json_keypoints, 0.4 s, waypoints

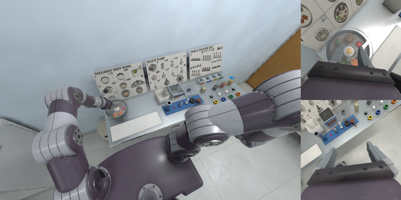R 103 -491 301, 58 -32 -75, -47 -88 1, 94. L 556 59 135, 29 -50 -82, -87 -50 0, 45. Base. Camera 7 -28 885, 52 -22 -83, -38 -92 0
{"right": {"points": [32.5, -452.7, 390.5, 129.7, -441.0, 300.7, 75.5, -541.3, 301.3]}, "left": {"points": [521.0, 118.7, 233.4, 527.7, 42.6, 135.3, 583.6, 74.9, 135.3]}, "base": [0.0, 0.0, 0.000]}

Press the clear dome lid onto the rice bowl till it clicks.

{"right": {"points": [31.9, -453.1, 390.4, 129.2, -441.4, 300.6, 75.0, -541.7, 301.3]}, "left": {"points": [523.5, 117.2, 226.0, 532.0, 43.4, 127.3, 583.0, 72.5, 127.4]}, "base": [0.0, -0.4, 0.000]}
